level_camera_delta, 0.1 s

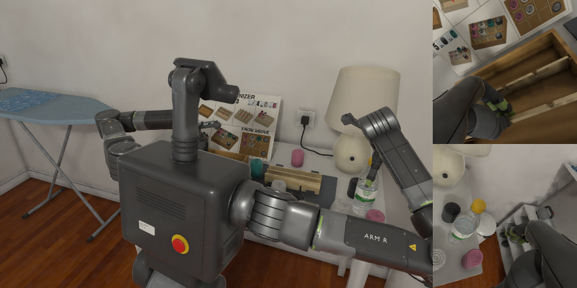R 452 505 692, 0 100 0, 88 0 47, 96, tips 15 -12 123, 21 106 124, 4 106 125, -13 107 122, -28 104 102. L -79 651 1050, -1 97 -22, -22 -22 -95, 0, tips 14 -43 123, 23 -46 124, 5 -50 124, -10 -43 56, -22 -42 51. Camera 738, -2 48 88, 100 4 0

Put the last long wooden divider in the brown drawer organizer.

R500500500t500500500 L501505499t506470484i496512493m500513492r500500500l500500500
